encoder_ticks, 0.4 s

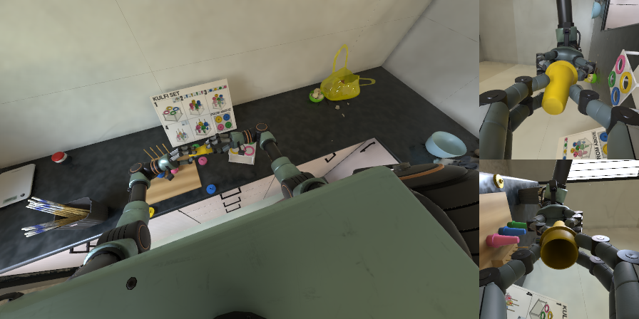R joints 18 3 63 91 -90 -100, 509 -30 253, 2 100 -3, 0 3 100, 36, tips 0 -28 146, 12 25 147, -12 25 147. L joints 22 4 48 100 -95 -110, 508 43 249, 0 -99 14, 0 -14 -99, 20, tips 0 19 145, 12 -18 146, -12 -19 146. Torso joints 939. Base. Head -20 61. Camera 116 -22 832, 45 -16 -88, -33 -94 0
2250,2083,2763,3085,1022,913,36,0,-28,146,12,25,147,-12,25,147,2302,2091,2589,3190,965,801,20,0,19,145,12,-18,146,-12,-19,146,939,0,0,2048,1826,2745

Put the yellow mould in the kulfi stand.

2250,2083,2764,3085,1022,913,19,0,-16,142,12,15,145,-12,15,145,2302,2091,2589,3190,965,801,24,0,21,145,12,-21,147,-12,-21,146,939,0,0,2048,1826,2745
